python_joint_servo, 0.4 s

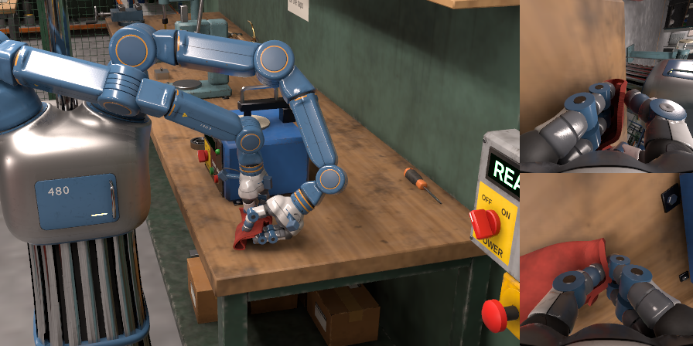R joints -59 115 38 32 -45 57 -60, 163 434 896, -16 12 -98, -78 59 20, 0, tips 0 -13 117, 15 8 120, -17 8 120. L joints 71 71 24 70 -13 73 33, 296 407 890, -12 -78 -61, -10 -60 79, 10, tips 0 33 116, 15 1 115, -15 0 116. Torso joints 363. Camera 1710 8 1682, -88 25 -40, 27 96 0
right.servo_j([-1.026, 1.999, 0.671, 0.566, -0.792, 0.987, -1.051])
right.gripper.move(0.000)
right.move_thumb(0.000, -0.013, 0.117)
right.move_index(0.015, 0.008, 0.120)
right.move_middle(-0.017, 0.008, 0.120)
left.servo_j([1.247, 1.245, 0.422, 1.218, -0.223, 1.280, 0.574])
left.gripper.move(0.010)
left.move_thumb(0.000, 0.033, 0.116)
left.move_index(0.015, 0.001, 0.115)
left.move_middle(-0.015, 0.000, 0.116)
torso.move(0.363)

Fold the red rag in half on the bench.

right.move_thumb(0.000, 0.002, 0.108)
right.move_index(0.015, -0.003, 0.114)
right.move_middle(-0.015, -0.003, 0.114)
left.servo_j([1.196, 1.187, 0.372, 1.167, -0.214, 1.256, 0.708])
left.gripper.move(0.009)
left.move_middle(-0.015, 0.001, 0.115)
